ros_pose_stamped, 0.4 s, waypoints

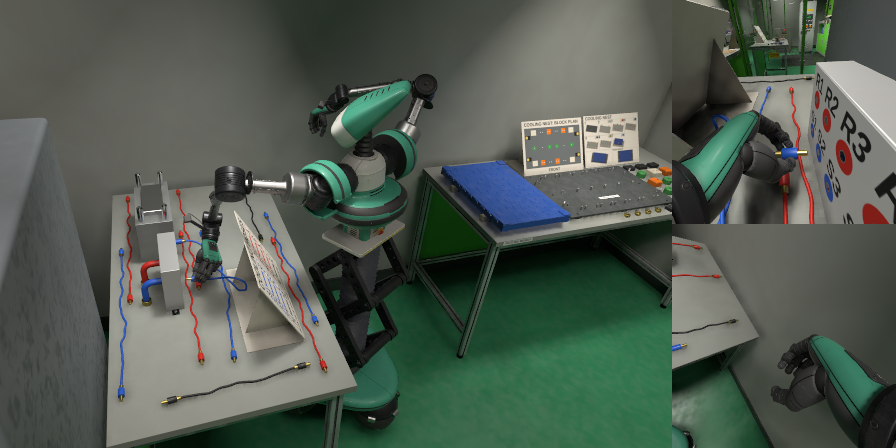R 415 -201 1204, 0 0 -100, 100 0 0, 28, tips 15 25 124, 21 68 125, 4 68 126, -12 69 122, -28 71 109. L 286 549 910, 2 59 -80, 96 -22 -14, 14, tips 16 -33 125, 23 -60 125, 6 -64 125, -10 -43 56, -22 -42 51. Base. Camera -908 1312 2093, 51 -65 -56, -75 -65 8
right_pose: {position: {x: 0.4145, y: -0.2013, z: 1.2040}, orientation: {x: -0.707, y: -0.707, z: 0.001, w: 0.000}}
right_gripper: {position: 0.0279}
right_thumb: {thumb_x: 0.0152, thumb_y: 0.0254, thumb_z: 0.1245}
right_index: {index_x: 0.0210, index_y: 0.0684, index_z: 0.1254}
right_middle: {middle_x: 0.0041, middle_y: 0.0681, middle_z: 0.1256}
right_ring: {ring_x: -0.0124, ring_y: 0.0689, ring_z: 0.1217}
right_little: {little_x: -0.0279, little_y: 0.0714, little_z: 0.1092}
left_pose: {position: {x: 0.2861, y: 0.5486, z: 0.9099}, orientation: {x: -0.757, y: -0.574, z: -0.196, w: 0.244}}
left_gripper: {position: 0.0141}
left_thumb: {thumb_x: 0.0156, thumb_y: -0.0326, thumb_z: 0.1245}
left_index: {index_x: 0.0233, index_y: -0.0598, index_z: 0.1254}
left_middle: {middle_x: 0.0059, middle_y: -0.0636, middle_z: 0.1245}
left_ring: {ring_x: -0.0101, ring_y: -0.0431, ring_z: 0.0559}
left_little: {little_x: -0.0217, little_y: -0.0415, little_z: 0.0512}
base: {forward: 0.0000, left: 0.0000, turn_left: 0.000}

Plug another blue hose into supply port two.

right_pose: {position: {x: 0.4145, y: -0.2011, z: 1.2040}, orientation: {x: -0.707, y: -0.707, z: 0.001, w: 0.001}}
right_gripper: {position: 0.0277}
right_thumb: {thumb_x: 0.0146, thumb_y: 0.0250, thumb_z: 0.1249}
right_index: {index_x: 0.0210, index_y: 0.0679, index_z: 0.1254}
right_middle: {middle_x: 0.0041, middle_y: 0.0683, middle_z: 0.1257}
right_ring: {ring_x: -0.0125, ring_y: 0.0689, ring_z: 0.1218}
right_little: {little_x: -0.0279, little_y: 0.0712, little_z: 0.1092}
left_pose: {position: {x: 0.2962, y: 0.5655, z: 0.9098}, orientation: {x: -0.756, y: -0.577, z: -0.194, w: 0.242}}
left_gripper: {position: 0.0000}
left_thumb: {thumb_x: 0.0175, thumb_y: -0.0449, thumb_z: 0.1211}
left_index: {index_x: 0.0220, index_y: -0.0523, index_z: 0.1229}
left_middle: {middle_x: 0.0058, middle_y: -0.0594, middle_z: 0.1231}
left_ring: {ring_x: -0.0104, ring_y: -0.0425, ring_z: 0.0560}
left_little: {little_x: -0.0210, little_y: -0.0406, little_z: 0.0519}
base: {forward: 0.0000, left: 0.0001, turn_left: 0.000}
